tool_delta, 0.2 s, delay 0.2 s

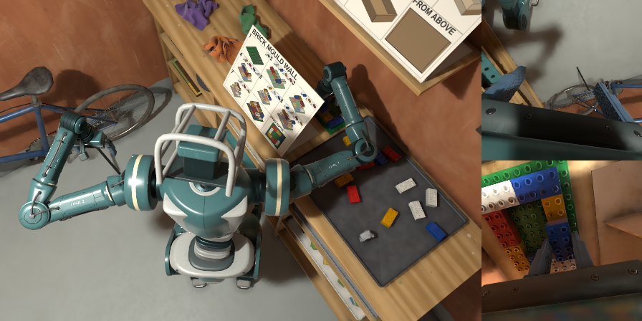R 327 1263 839, -1 100 1, -85 0 -53, 31. L -519 1202 597, 0 100 0, -100 0 4, 110. Base. Camera 1320, 0 91 42, 100 0 0

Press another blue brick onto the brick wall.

R499500509500500500492
